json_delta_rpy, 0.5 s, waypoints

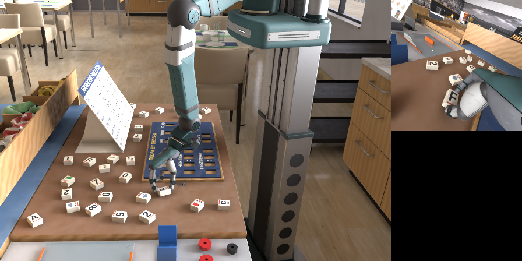R 448 216 821, -1 33 -94, 100 3 0, 21, tips 15 22 124, 15 71 125, 6 44 67. Base. Camera 635 1239 1540, -25 -86 -44, -96 27 2

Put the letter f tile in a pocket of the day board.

{"arm": {"position": {"x": -1.3, "y": -2.0, "z": 10.1}, "rotation": {"roll": 22.5, "pitch": 0.7, "yaw": -18.4}, "grip": 0.06, "thumb": {"thumb_x": -0.2, "thumb_y": 6.0, "thumb_z": -0.8}, "index": {"index_x": 0.7, "index_y": -6.2, "index_z": -1.0}, "middle": {"middle_x": 0.0, "middle_y": 0.0, "middle_z": -0.1}}}
